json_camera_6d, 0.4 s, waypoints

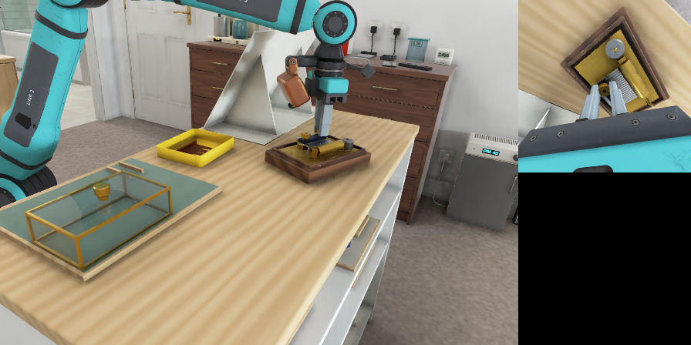R 141 -99 845, -5 91 42, 24 42 -88, 18. Camera 334, 5 -90 -42
{"arm": {"position": [0.141, -0.099, 0.845], "rotation": [0.969, -0.059, 0.239, 0.242, 0.418, -0.876], "gripper": 0.018}}

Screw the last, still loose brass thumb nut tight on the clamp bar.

{"arm": {"position": [0.141, -0.100, 0.844], "rotation": [0.950, -0.087, 0.300, 0.309, 0.412, -0.857], "gripper": 0.029}}
